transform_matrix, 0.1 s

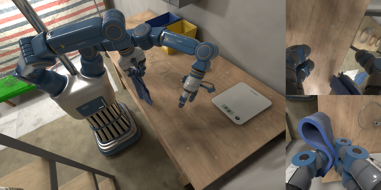R 403 302 233, 0 18 -98, 0 98 18, 0, tips 0 -12 116, 16 7 119, -16 7 119. L 569 442 105, 19 -49 -85, 38 -76 53, 69, tips 0 47 116, 15 -45 117, -15 -45 117. Camera 825 170 642, -58 18 -80, 47 87 -14
right matrix: -1.000 0.001 -0.001 0.403 0.001 0.984 0.177 0.302 0.001 0.177 -0.984 0.233; gripper: 0.000; thumb: 0.000 -0.012 0.116; index: 0.016 0.007 0.119; middle: -0.016 0.007 0.119
left matrix: 0.906 0.378 0.190 0.569 0.421 -0.761 -0.493 0.442 -0.041 0.527 -0.849 0.105; gripper: 0.069; thumb: 0.000 0.047 0.116; index: 0.015 -0.045 0.117; middle: -0.015 -0.045 0.117

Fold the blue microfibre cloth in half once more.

right matrix: -1.000 0.001 -0.001 0.403 0.001 0.984 0.177 0.302 0.001 0.177 -0.984 0.234; thumb: 0.000 0.000 0.108; index: 0.015 -0.002 0.114; middle: -0.016 -0.002 0.114
left gripper: 0.070
